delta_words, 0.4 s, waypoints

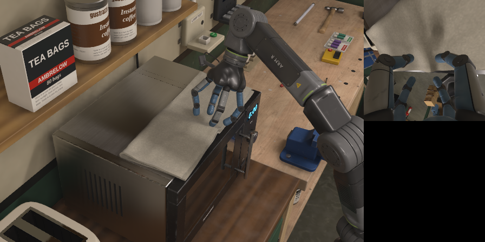R 103 751 978, -30 91 -28, 95 29 -8, 65, tips 0 -40 147, 41 0 147, 0 41 147, -41 0 147. Camera 1093, 2 62 78, 100 -3 0

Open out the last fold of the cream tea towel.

R down 21 away 4 close 6t500502500i498500500m500498500r502500500
